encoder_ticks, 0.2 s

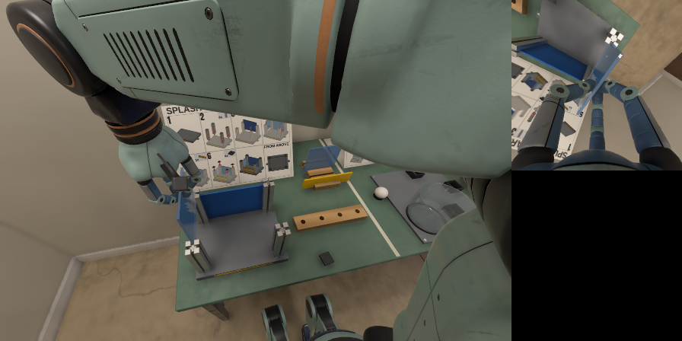R joints -49 3 87 -11 83 -39, 305 295 267, 1 -4 -100, 1 100 -4, 1, tips 0 -11 146, 5 5 146, -6 5 145. Torso joints 145. Base. Head -12 48. Camera 61 194 574, 65 -14 -74, -21 -98 0
1487,2082,3043,1923,2998,1602,1,0,-11,146,5,5,146,-6,5,145,145,0,0,2048,1912,2594

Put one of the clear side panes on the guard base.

1489,2084,3066,1922,2972,1605,7,0,6,137,-14,-8,131,12,-6,132,145,0,0,2048,1914,2594
